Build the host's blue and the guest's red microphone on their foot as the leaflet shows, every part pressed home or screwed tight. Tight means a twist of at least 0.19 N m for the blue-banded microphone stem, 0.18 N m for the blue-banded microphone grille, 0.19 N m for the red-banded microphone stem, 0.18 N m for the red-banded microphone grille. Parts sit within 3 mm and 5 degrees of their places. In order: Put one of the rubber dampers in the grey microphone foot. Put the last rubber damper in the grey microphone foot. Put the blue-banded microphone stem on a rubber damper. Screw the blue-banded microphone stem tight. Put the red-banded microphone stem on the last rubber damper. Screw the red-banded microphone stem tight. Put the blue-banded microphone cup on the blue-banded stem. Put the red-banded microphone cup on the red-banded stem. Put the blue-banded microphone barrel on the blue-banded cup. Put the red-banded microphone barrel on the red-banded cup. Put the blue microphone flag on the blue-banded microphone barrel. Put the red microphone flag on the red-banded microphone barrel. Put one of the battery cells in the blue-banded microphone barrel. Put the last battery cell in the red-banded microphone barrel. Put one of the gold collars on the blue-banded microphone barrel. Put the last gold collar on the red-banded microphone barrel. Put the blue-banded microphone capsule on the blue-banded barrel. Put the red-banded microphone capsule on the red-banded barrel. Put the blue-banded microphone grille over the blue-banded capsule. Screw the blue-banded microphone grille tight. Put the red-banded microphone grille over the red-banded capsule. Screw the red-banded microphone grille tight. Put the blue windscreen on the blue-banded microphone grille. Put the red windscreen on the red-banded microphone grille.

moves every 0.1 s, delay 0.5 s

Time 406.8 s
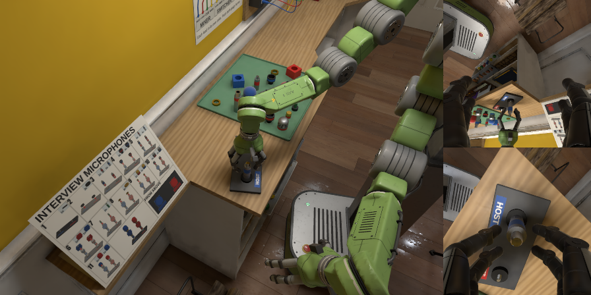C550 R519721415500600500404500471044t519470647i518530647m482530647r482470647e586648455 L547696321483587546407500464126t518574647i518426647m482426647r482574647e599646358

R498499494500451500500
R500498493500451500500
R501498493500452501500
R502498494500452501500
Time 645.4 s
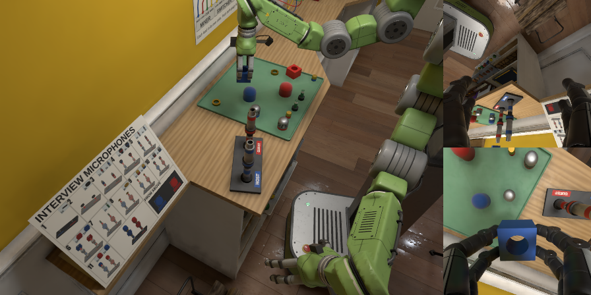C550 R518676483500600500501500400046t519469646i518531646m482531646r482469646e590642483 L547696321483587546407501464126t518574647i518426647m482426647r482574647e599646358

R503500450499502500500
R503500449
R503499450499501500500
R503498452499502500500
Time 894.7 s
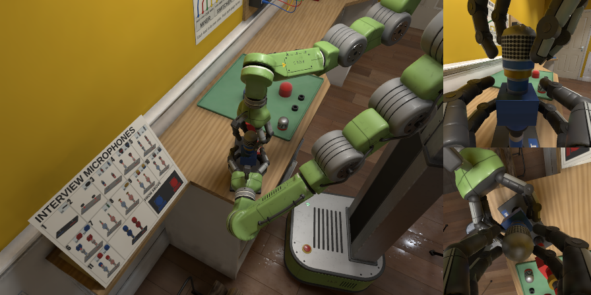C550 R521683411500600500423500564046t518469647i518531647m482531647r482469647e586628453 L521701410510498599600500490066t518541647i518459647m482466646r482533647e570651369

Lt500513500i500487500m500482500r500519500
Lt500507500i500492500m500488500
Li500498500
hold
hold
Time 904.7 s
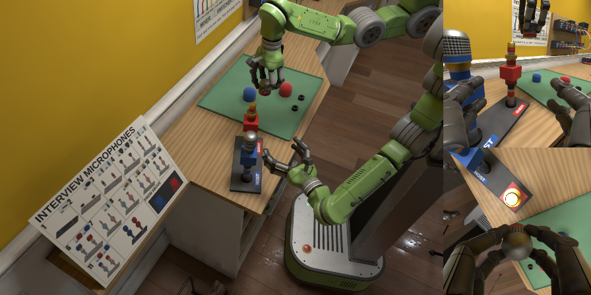C550 R531669456500600500434500575018t519483646i518518646m482517646r482483646e602625474 L548701415453499589589500547097t518556647i518443647m482444647r482556647e630661396

R501506501t498516493i502475488m502477490r502524489 L501499501
R501503501500500501500t498512495i502480492m502482493r502520492
Ri502480492m502482493r502520492
Ri502480491m502482493r502520491
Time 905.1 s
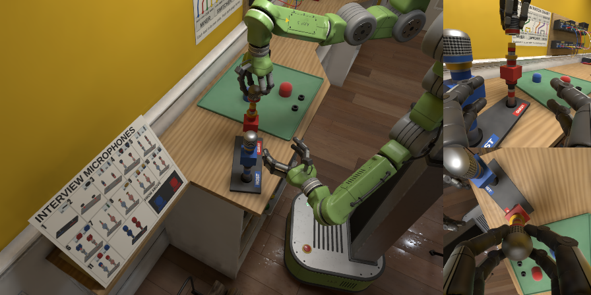C550 R524670448501600500427501568018t519484646i518517646m482517646r482483646e596623471 L547701415454499589589499546097t518556647i518443647m482444647r482556647e630660396

Ri502480491m502482492r502520491
Ri502480491m502482492r502520491
Ri502480491m502482492r502520491
R502499501i502480491m502482492r502520491
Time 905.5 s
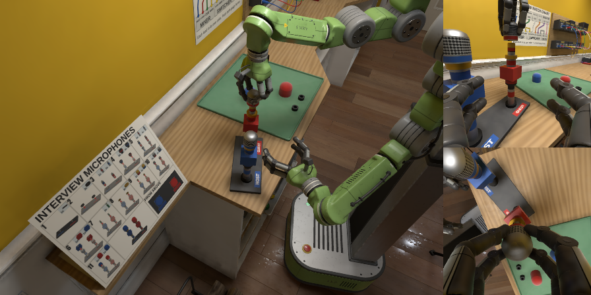C550 R523673448500600500426500568018t519483646i518518646m482517646r482483646e596625471 L547701415454499589589500546097t518556647i518443647m482444647r482556647e630660396

Ri502480491m502482493r502520491
R502499501i502480491m502482493r502520491
Ri502479491m502482493r502520491
Ri502479491m502482493r502520491
Ri502479491m502482493r502520491
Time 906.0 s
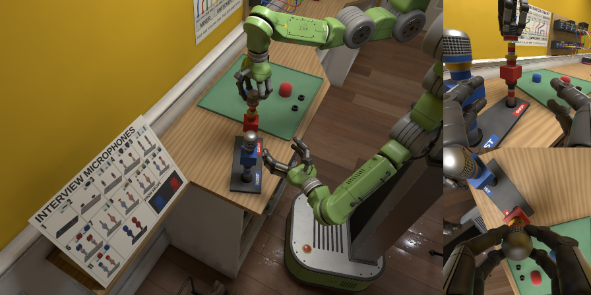C550 R523673448500600500426500568018t519483646i518518646m482517646r482483646e596625471 L547701415454499589589500546097t518556647i518443647m482444647r482556647e630660396

Ri502480491m502482493r502520491
R502501501i502480491m502482493r502520491
R502502501i502479491m502482493r502520491
R502502501i502479491m502482493r502520491
R502502501i502479491m502482493r502520491
R501502500i502479491m502482493r502520491
R501501500i502479491m502482493r502520491
R501501500i502479491m502482493r502520491
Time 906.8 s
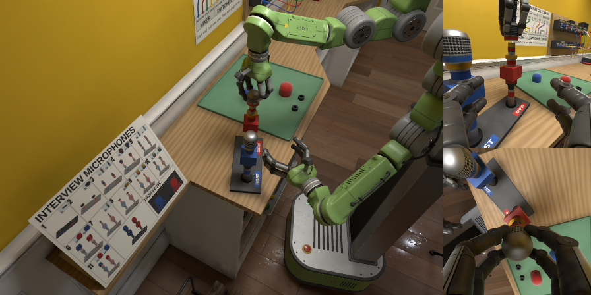C550 R524673448500600500426500568018t519483646i518518646m482517646r482483646e597625471 L547701415454499589589500546097t518556647i518443647m482444647r482556647e630660396

Ri502479491m502482493r502520491
R502501501i502479491m502482493r502520491
R502502501i502479491m503482493r502520491
R501503500i503479491m503482493r502520491
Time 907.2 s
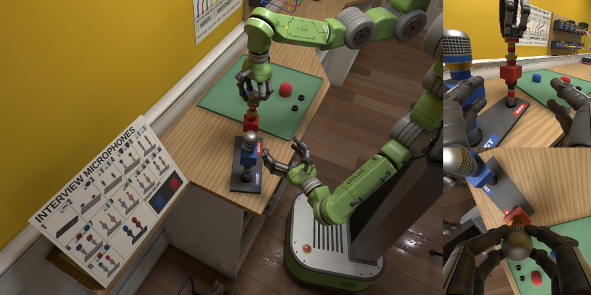C550 R524674448500600500426500568018t519483646i518518646m482517646r482483646e597626472 L547701415454499589589500546097t518556647i518443647m482444647r482556647e630660396

R501504500i503479491m503482493r503520491
R501505500i503479491m503482493r503520491
R501505501i503479491m503482493r503520491
R501505501i503479491m503482493r503520491
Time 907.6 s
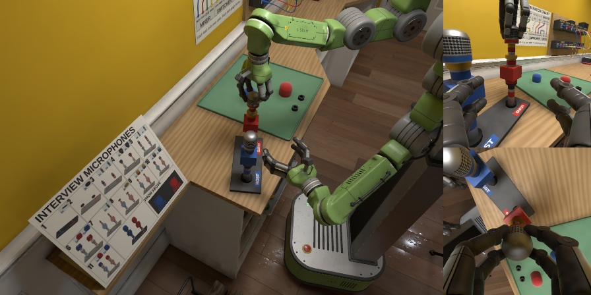C550 R524675448500600500426500568018t519483646i518518646m482517646r482483646e597626472 L547701415454499589589500546097t518556647i518443647m482444647r482556647e630660396

R501505501i503479491m503482493r503520491
R502505500i503479491m503482493r503520491
R502505500i503479491m503482493r503520491
R501504500i503479491m503482493r503520491
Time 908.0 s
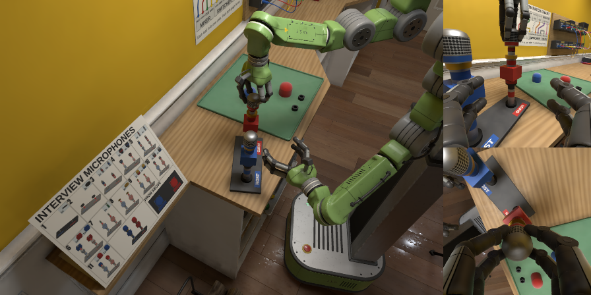C550 R524677448500600500426500568018t519483646i518518646m482517646r482483646e597627472 L547701415454499589589500546097t518556647i518443647m482444647r482556647e630660396

R501503500i503479491m503482493r503520491
R501503500i503479491m503482493r503520491
R501503501i503479491m503482493r503520491
R501502501i503479491m503482493r503520491
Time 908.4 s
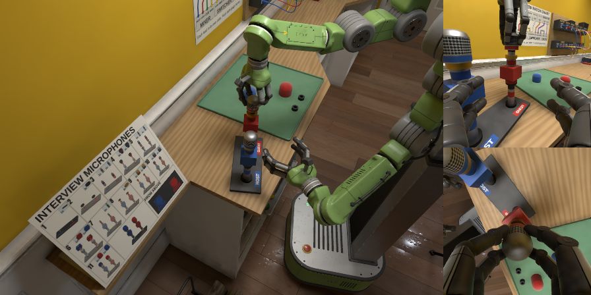C550 R524680448500600500426500568018t519483646i518518646m482517646r482483646e597629472 L547701415454499589589500546097t518556647i518443647m482444647r482556647e630660396

R501501500i503479491m503482493r503520491
R501501500i503479491m503482493r503520491
R502501501i503479491m503482493r503520491
R502501501i503479491m503482493r503520491
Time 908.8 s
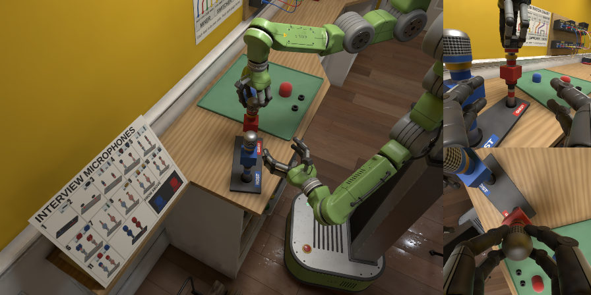C550 R524682448500600500426500568018t519483646i518518646m482517646r482483646e597629472 L547701415454499589589500546097t518556647i518443647m482444647r482556647e630660396

R501502501t498514494i503478490m503480492r503522490
Rt498516494i503475489m503477491r503524489
R501499500t498517492i503473486m503475488r503527487
Rt499518492i503471486m503473488r503528486
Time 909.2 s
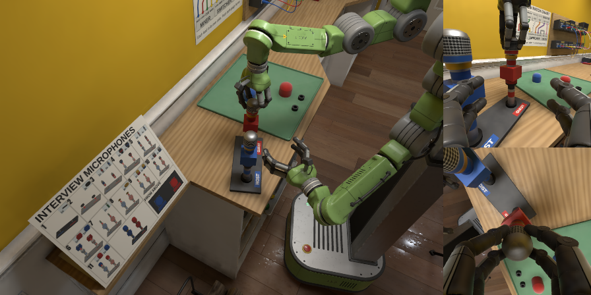C550 R524682448500600500426500568018t519483646i518518646m482517646r482483646e597630472 L547701415454499589589500546097t518556647i518443647m482444647r482556647e630660396

Ri503472486m503474488r503528486
R502499501i503472486m503474488r503528486
Rt498518492i503472486m503474488r503528486
Ri503472486m503474488r503528486
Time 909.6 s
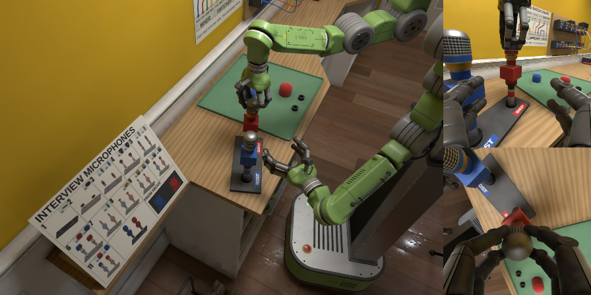C550 R524682448500600500426500568018t519483646i518518646m482517646r482483646e597630472 L547701415454499589589500546097t518556647i518443647m482444647r482556647e630660396

R501500500500501500500i503472486m503474488r503528486
R501500500500504500500i503472486m503474488r503528486
R501501500500508500500i503472486m503474488r503528486
R501502500500513500500i503472486m503474488r503528486
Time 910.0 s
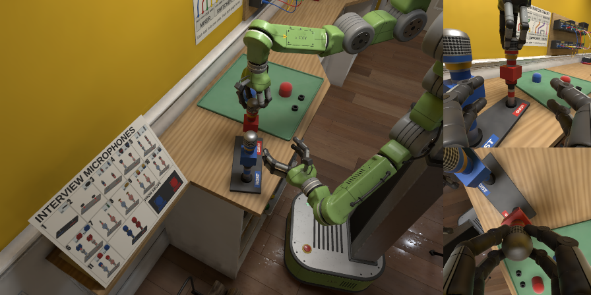C550 R524682448500600500426500568018t519484646i518517646m482517646r482483646e598630472 L547701415454499589589500546097t518556647i518443647m482444647r482556647e630660396

R501501500500518500500i503472486m503474488r503528486
R501501501500523500500i503472486m503474488r503528486
R501501501500528500500i503472486m503474488r503528486
R501501500500535500500i503472486m503474488r503528486
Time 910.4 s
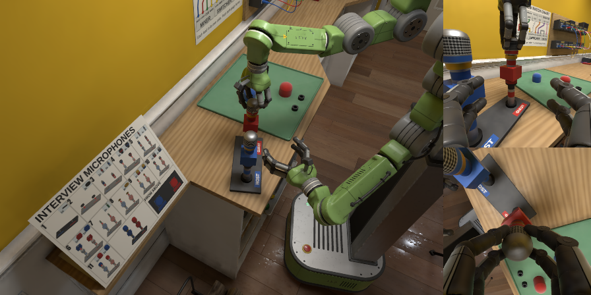C550 R524682448500600500431500572018t519483646i518517646m482517646r482483646e597630472 L548701415454499589589500546097t518556647i518443647m482444647r482556647e630660396

R501501500500542500500i503472486m503474488r503528486
R501501501500544500500i503472486m503474488r503528486
R501501500500545500500i503472486m503474488r503528486
R501501500500545500500i503472486m503474488r503528486
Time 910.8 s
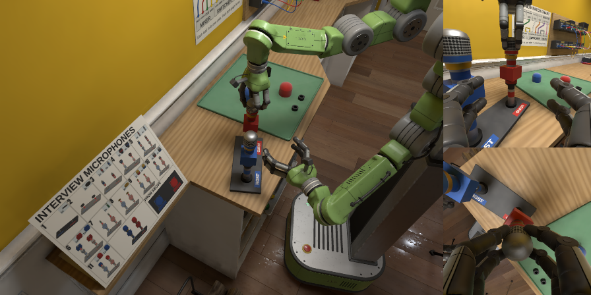C550 R524682448500600500458500591018t519483646i518517646m482517646r482483646e597632472 L547701415454499589589500546097t518556647i518443647m482444647r482556647e630660396

R502501500500544500500i503472486m503474488r503528486
R502501501500544500500i503472486m503474488r503528486
R501501501500545500500i503472486m503474488r503528486
R501501500500545500500i503472486m503474488r503528486
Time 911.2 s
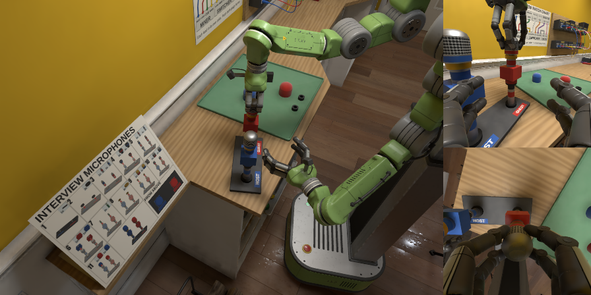C550 R524682449500600500519500598018t519483646i518517646m482517646r482483646e596635471 L547701415454499589589500546097t518556647i518443647m482444647r482556647e630660396

R502501500500545500500i503472487m504474488r503528487
R502501500500545500500i503472487m504474488r503528487
R501501501500544500500i503472486m504474488r503528486
R501501500500544500500i504472486m504474488r504528486
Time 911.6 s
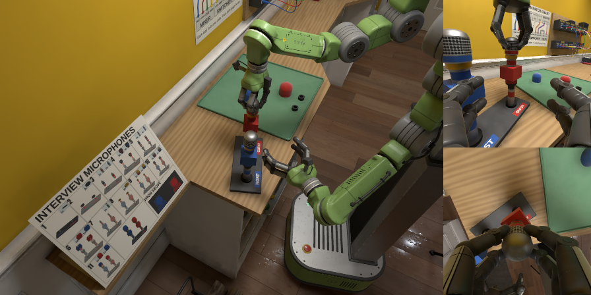C550 R524682449500600500575500566018t519483646i518517646m482517646r482483646e596638471 L547701415454499589589500546097t518556647i518443647m482444647r482556647e630660396

R501501500500544500500i504472486m504474488r504528486
R502501500500545500500i504472487m504474488r504528487
R502501500500545500500i504472487m504474488r504528487
R501501500500544500500i504472486m504474488r504528486
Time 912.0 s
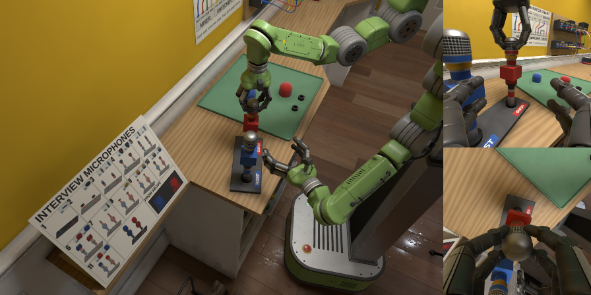C550 R525682449500600500600500506018t519483646i518517646m482517646r482483646e595641471 L547701415454499589589500546097t518556647i518443647m482444647r482556647e630660396

R501501500499544500500i504472486m504474488r504528486
R502501500499545500500i504472487m504474488r504528487
R502501500500545499500i504472487m504474488r504528487
R501501500500544499500i504472487m504474488r504528487
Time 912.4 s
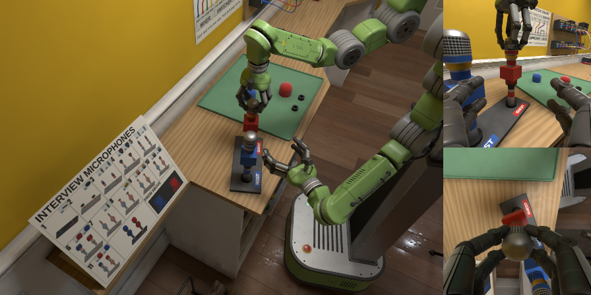C550 R525682448500600501582501443018t519483646i518517646m482517646r482483646e595644471 L547701415454499589589500546097t518556647i518443647m482444647r482556647e630660396

R501501500500544500500i504472486m504474488r504528486
R502501500500545500500i504472486m504474488r504528486
R502500500500545500500i504472487m504474488r504528487
R501501500500544500500i504472487m504474488r504528487
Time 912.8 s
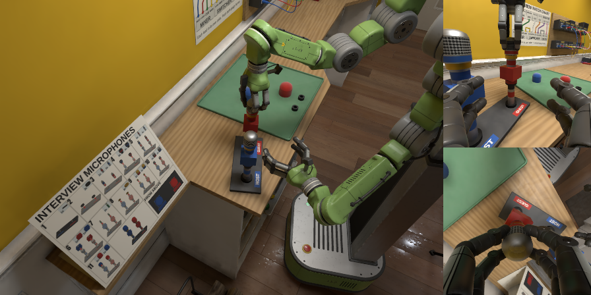C550 R525682448500600500530500405018t519483646i518517646m482517646r482483646e594646470 L547701415454499589589500546097t518556647i518443647m482444647r482556647e630660396

R501501500500544500500i504472487m504474488r504528487
R502501500500544500500i504472487m504474488r504528487
R501500500500544500500i504472486m504474488r504528486
R501501500499545500500i504472486m504474488r504528486
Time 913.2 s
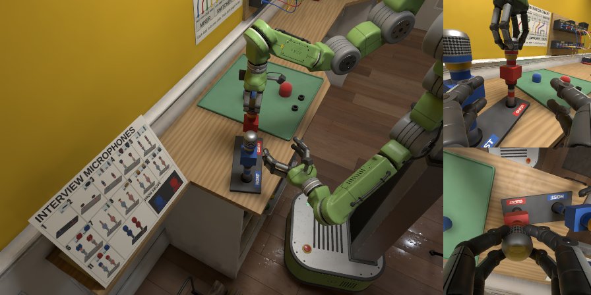C550 R525682448500600500466500406018t519483646i518517646m482517646r482483646e593648470 L547701415454499589589500546097t518556647i518443647m482444647r482556647e630660396

R501501500499543500500i504472487m504474488r504528487
R502500500500537500500i504472487m504474488r504528487
R502500500500531500500i504472487m504474488r504528487
R501501500500524500500i504472487m504474488r504528487
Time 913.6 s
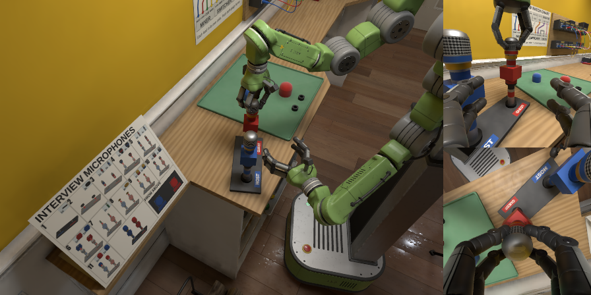C550 R524682448500600500416500446018t519483646i518517646m482517646r482483646e592648470 L548701415454499589589500546097t518556647i518443647m482444647r482556647e630660396

R501501500500516500500i504472487m504474488r504528487
R502501500500508500500i504472487m504474488r504528487
Ri504472487m504474488r504528487
Ri504472487m504474488r504528487
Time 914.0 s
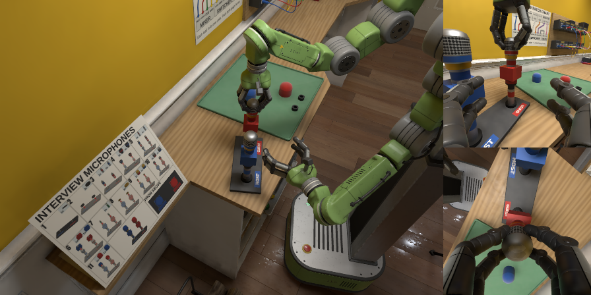C550 R524683448500600500400500500018t519483646i518517646m482517646r482483646e593649470 L547701415454499589589500546097t518556647i518443647m482444647r482556647e630660396

Ri504472487m504474488r504528487
R501499500500500500500t499513494i503480491m503481492r503520491
Rt500504498i501494498m501494498r501506498
Rt500499500i500501500m500501500r500499500
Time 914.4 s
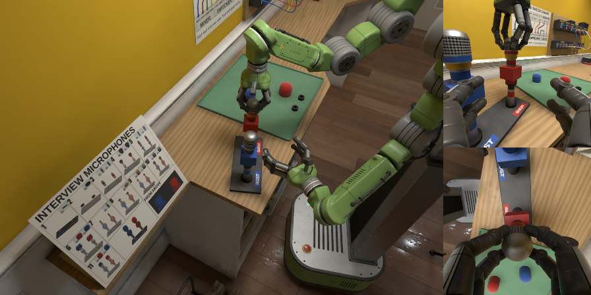C550 R524683448500600500401500516018t519483646i518517646m482517646r482483646e593649470 L547701415454499589589500546097t518556647i518443647m482444647r482556647e630660396

Rt500499500i500501500m500501500r500499500
Rt499498500i500502500m500502500r500499500
R501500500t499498500i500502500m500502500r500499500
Rt499494500i500506500m500506500r500494500
Rt500490500i500510500m500510500r500490500
Rt500490500i500508500m500511500r500489500
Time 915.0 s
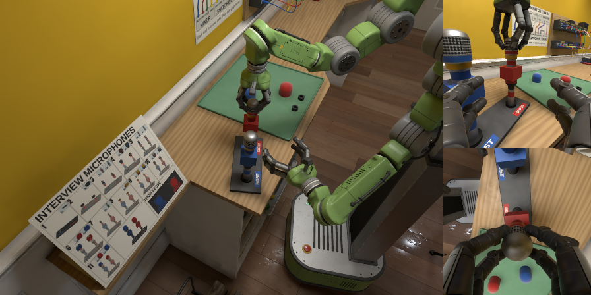C550 R524682448500600500401500516022t519481646i518520646m482519646r482481646e593648470 L547701415454499589589500546097t518556647i518443647m482444647r482556647e630660396

Rt500495500i500504500m500505500r500495500
R502499501500498500500
R502500501500489500500t500501500
R501501501500478501500m500499500e503493501 Le500501500
R501500501500464501500
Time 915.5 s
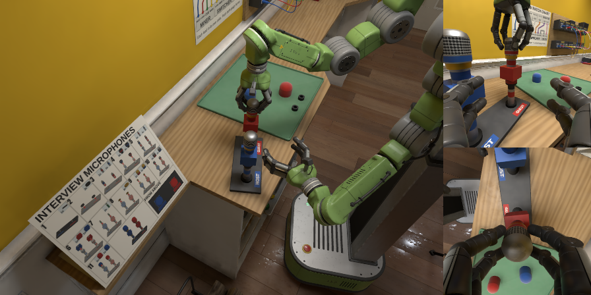C550 R524683448500600500401500516038t518473646i518527646m482526646r482474646e593648470 L547701415454499589589500546097t518556647i518443647m482444647r482556647e630660396

R501499500500454500500
R501499500500450500500
R501499500500450500500
R501500501500449500500
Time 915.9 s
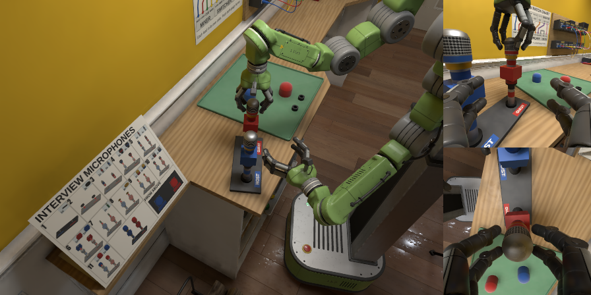C550 R524683448500600500400500504043t518470646i518529646m482530646r482470646e593647470 L547701415454499589589500546097t518556647i518443647m482444647r482556647e630661396

R501499500500449500500
R501499500500449500500
R501499501500449500500
R501499501500449500500
